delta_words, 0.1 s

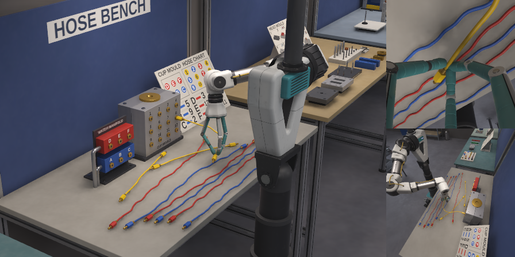R 101 1093 2249, 5 97 -24, 94 -12 -31, 0, tips 0 -13 198, 0 1 199, -4 3 195. Base. Camera 1159, 0 40 92, 100 0 0

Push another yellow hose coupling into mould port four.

R left 9 up 20 away 24 tipaway 2 cw 13 open 20t500520493i476485486m516491493 B500500500
